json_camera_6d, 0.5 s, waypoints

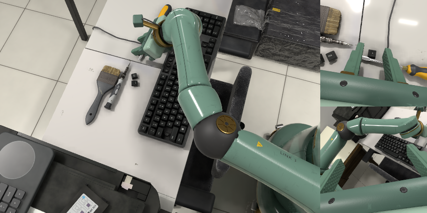R 271 -267 597, -68 67 30, -47 -71 52, 110. L -61 -177 937, -56 6 82, 38 -86 33, 34. Camera 851, -2 -38 -93
{"right": {"position": [0.271, -0.267, 0.597], "rotation": [-0.565, -0.212, -0.798, -0.471, -0.711, 0.522], "gripper": 0.110}, "left": {"position": [-0.061, -0.177, 0.937], "rotation": [-0.733, -0.498, -0.463, 0.382, -0.865, 0.326], "gripper": 0.034}}

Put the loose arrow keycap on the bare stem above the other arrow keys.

{"right": {"position": [0.271, -0.267, 0.597], "rotation": [-0.564, -0.212, -0.798, -0.471, -0.711, 0.522], "gripper": 0.110}, "left": {"position": [-0.065, -0.175, 0.948], "rotation": [-0.746, -0.493, -0.447, 0.373, -0.866, 0.332], "gripper": 0.028}}
